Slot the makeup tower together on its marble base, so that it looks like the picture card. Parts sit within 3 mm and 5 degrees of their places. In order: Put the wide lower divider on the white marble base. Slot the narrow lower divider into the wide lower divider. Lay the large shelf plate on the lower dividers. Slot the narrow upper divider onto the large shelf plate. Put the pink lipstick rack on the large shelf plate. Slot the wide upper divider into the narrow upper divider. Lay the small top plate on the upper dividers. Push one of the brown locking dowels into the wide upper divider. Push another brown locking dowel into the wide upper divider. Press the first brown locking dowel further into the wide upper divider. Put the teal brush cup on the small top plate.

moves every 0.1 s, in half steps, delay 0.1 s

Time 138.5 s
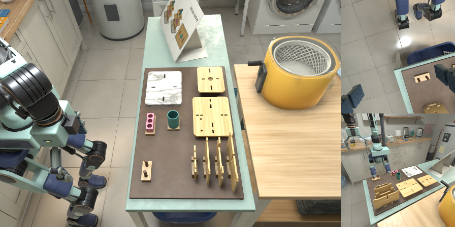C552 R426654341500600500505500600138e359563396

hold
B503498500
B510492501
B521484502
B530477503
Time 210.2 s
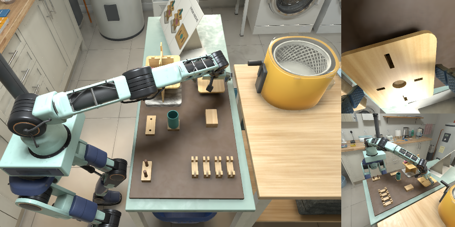C552 R536724479502586551400500503133e469637392

R498500500500500500460
R500500500500500500460
R500500500500500500490
R500500500500500500490
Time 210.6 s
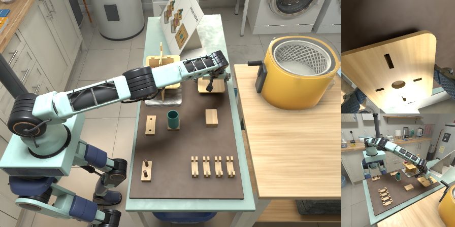C552 R536724479502586551400500503123e469637392

R500500500500500500490
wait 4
R500466502
R498430502
R498404500
R498398500
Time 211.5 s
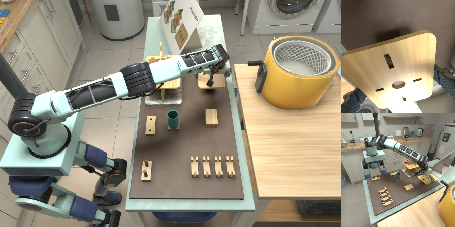C552 R536714479502586551400501503123e468632392

R496394499
R485396497
R467402496e479438476
R448412496
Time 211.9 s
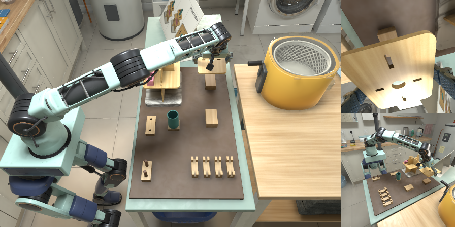C552 R532689479502586551400501503123e463616389

R429426494
R415442490
R406454488
R404460486
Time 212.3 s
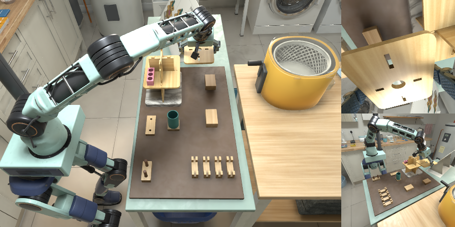C552 R515675477503586551400501503123e453598379

R402462487
R398460488
R398460489
R402468491
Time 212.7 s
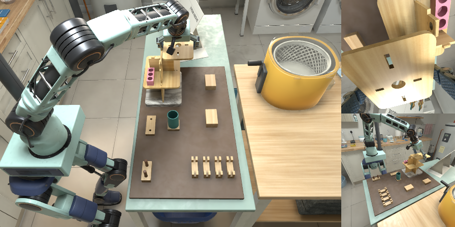C552 R496668475503586551400501504123e442586374

R419492492
R440516494
R471530496500498502500
R491532498
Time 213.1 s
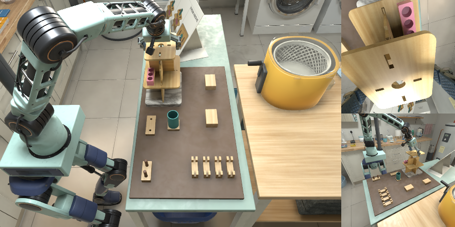C552 R479668473502586551400501503123e430577371

R502522500
hold
hold
hold
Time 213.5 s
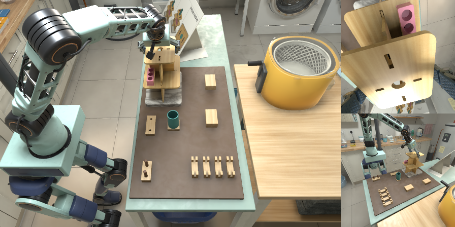C552 R479671473502586551400500503123e432578371

R500506498500498502500
R497510496501498504500
R500508498501498504500
hold
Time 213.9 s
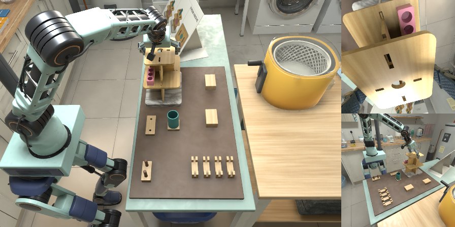C552 R479673473499586551400498501123e434579370

hold
hold
hold
R500504498
R500508498498500498500
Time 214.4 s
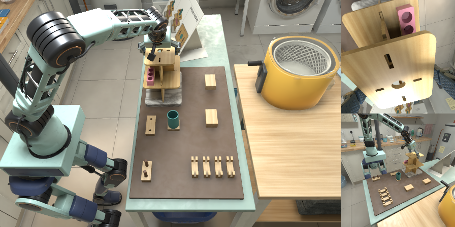C552 R479673473499586551400498501123e434579370

R500510498
R498506500
hold
R500500500
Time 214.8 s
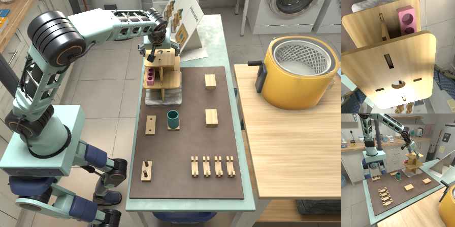C552 R479675473499586550400499501123e434579371

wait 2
R500506500
R500516500
R500520500
R500520500
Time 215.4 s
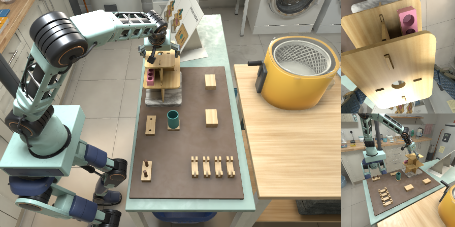C552 R479678473499586550400499501123e435580371

R500520500
R500518500
R500512498
hold
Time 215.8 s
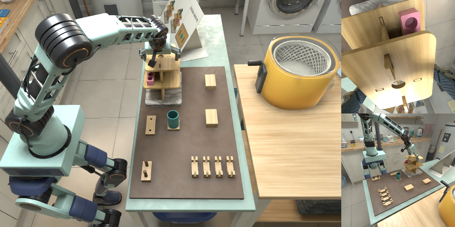C552 R479681473499586551400499501123e437581371

R500504500
hold
R500500500500500500500
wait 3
R500500500500500500515
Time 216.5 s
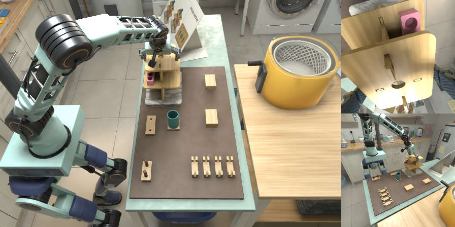C552 R479681473499586551400498501123e437582371

hold
hold
hold
hold
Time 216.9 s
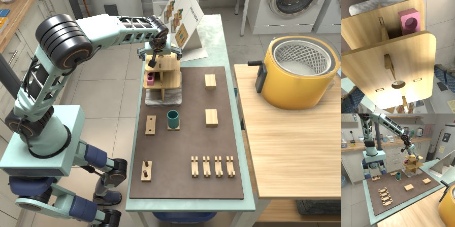C552 R479681473499586551400498501138e437582371

hold
R498470500
R497440496500500500494
R495428474498500500500
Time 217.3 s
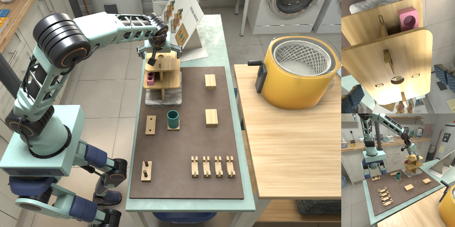C552 R479675472499586551400498501137e434579370

R494436450496500501486
R491472424496500499500
R486510407494500499486
R487532401494500501500
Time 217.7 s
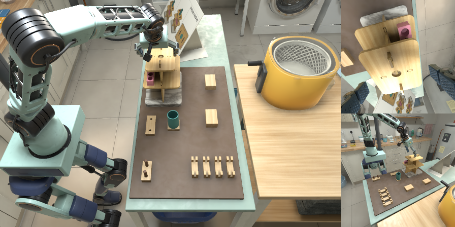C552 R477668457500588548400500502117e423573363

R489538402494500501486
R489538404494500501500
R487538403492500502486
R487538403492500502500
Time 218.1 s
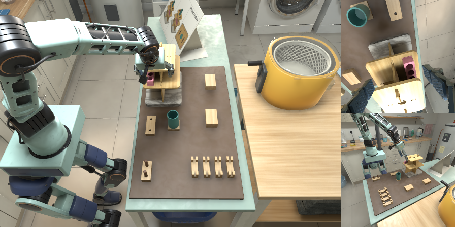C552 R474675439500589545400499502102e417572356

R487538403492498502486
R489534402492500500500
R491534400492500500486
R489536402
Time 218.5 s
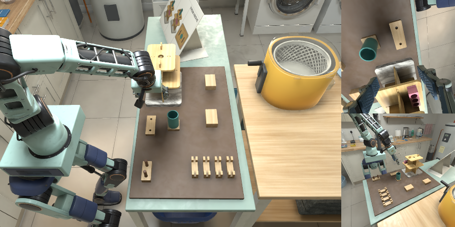C552 R471684414501592540400500502078e409572348

R487538403494500501486
R487536403492500500500
R489532404490500500487
R489534404492500502500
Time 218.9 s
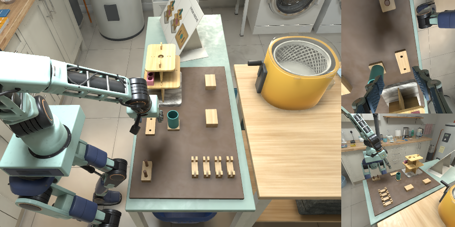C552 R469691396501593537400500502063e405573342

R489536400492500500486
R489534400492502500500
R487534405492502500486
R489536404492500500500
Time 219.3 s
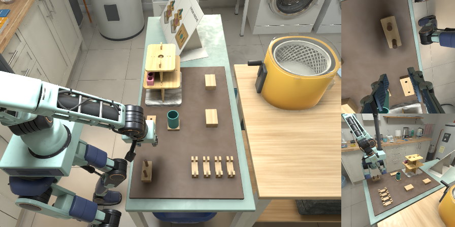C552 R466698374501595532400500503043e402575335

R490534408492500500491
R493528422
R494520440494500501500
R497512466
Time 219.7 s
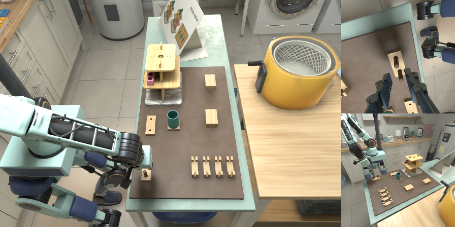C552 R464706354501596528400500503030e400579327

hold
R500500500
hold
R500502500500500498496
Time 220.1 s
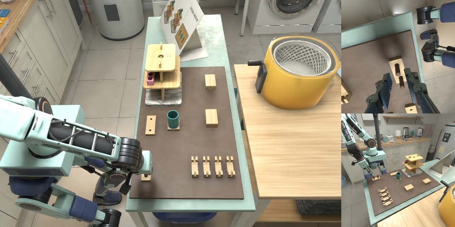C552 R464706353501596527400500503030e400579327

R500520502
R501538504500500500492
R501544504
R500540502
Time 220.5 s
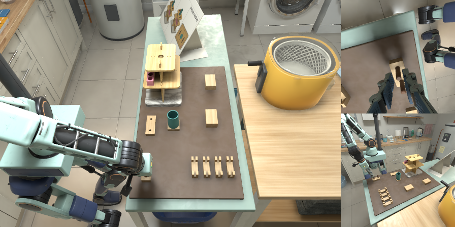C552 R464712354501596527400500502022e402581326

R500524502
hold
hold
R500498500500500500478
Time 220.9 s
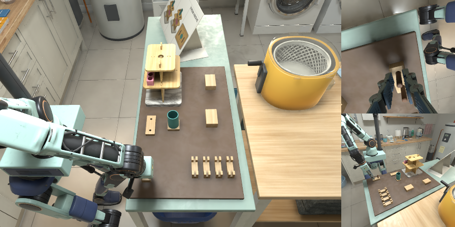C552 R464716354501596527400500502022e406584323

R500500500
hold
hold
hold
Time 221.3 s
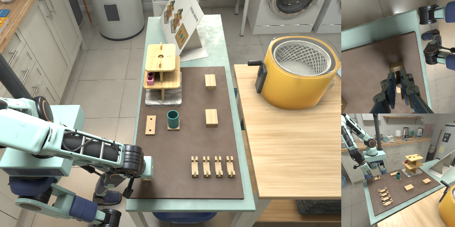C552 R464716354501596527400500502011e406584323

hold
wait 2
Re493508487
Re486518470
Re480526459
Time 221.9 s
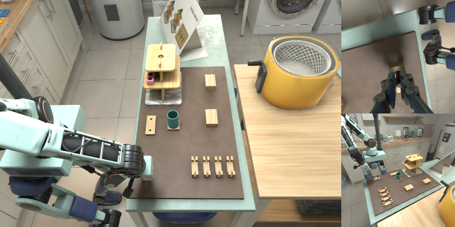C552 R464716354501596527400500502011e404585321

Re479534453
Re479538453
Re479542453
Re479546453
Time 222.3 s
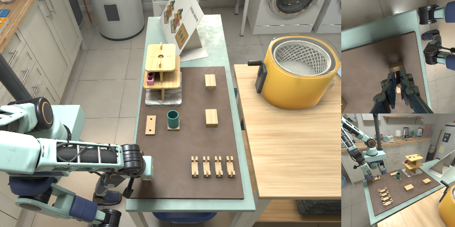C552 R464716354501596527400500502011e400594311

Re479550453
Re479556453
Re479562453
R500498500e481564457
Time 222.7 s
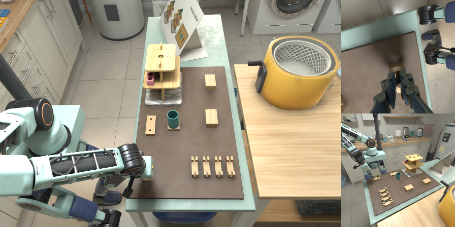C552 R464716354501596527400501502011e395606301

R500476500e479536476
R502446502498500500500e479496498
R504426507492494500500
R505420513485488497500
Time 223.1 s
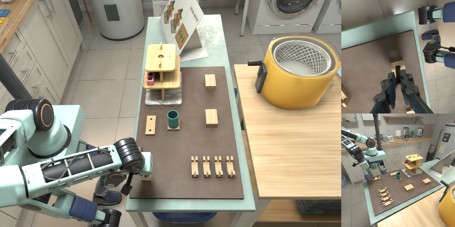C552 R465706354501597524400501501011e391606299

R503434524479484496500
R502454530475480497500
R504468532471478498500
R504470532471478496500
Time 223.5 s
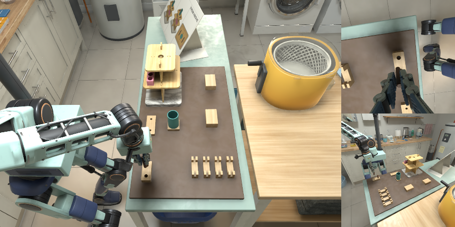C552 R465695359502600509401503489011e394596307

R502468532472478493500
R502468532472478493500e523458555
R502470532472478493500
R502470532472480491500
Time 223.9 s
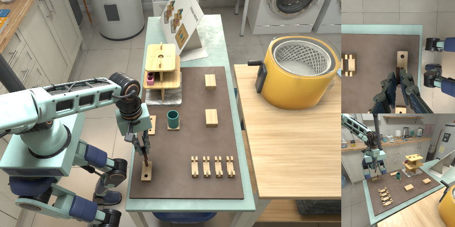C552 R466687367508599485405503469011e402583323

R503470534471480489500
R503470536471478489500
R505468538473478489500
R504468540473480489500
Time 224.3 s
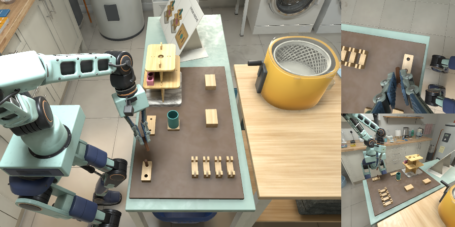C552 R467681375520592466411502454011e404574339

R502470540473480489500
R504472542475478487500
R503472544475478485500
R501472547475480487500
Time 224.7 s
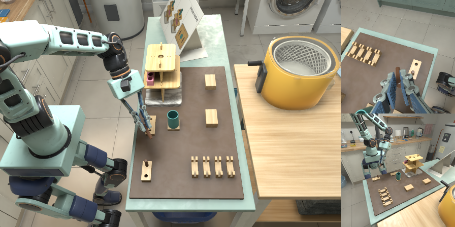C552 R467674384535581453420500440011e403567357

R500472553477478484500e484480585
R501472557478476484500e490488573
R499476557480478483500e503498558
R499480559483480485500e534510538
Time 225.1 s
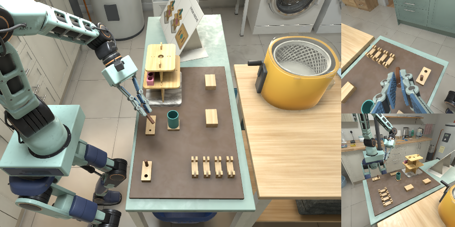C552 R467668396553567447431498428011e401564373

R498482564483478485500e559516531
R497484570483476485500e569522539
R493486581482474483500e569528552
R491488591484472481500e566534566
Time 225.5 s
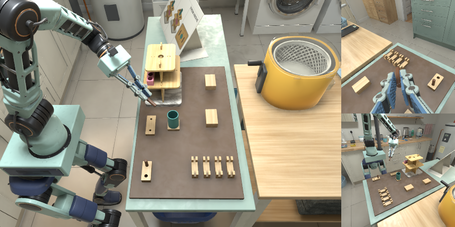C552 R467665409567554449442495419011e411567378

R489492598486472482500e558538576
R488496602489472484500
R488500604493472485500e512526581
R486504607495472487500e484516583
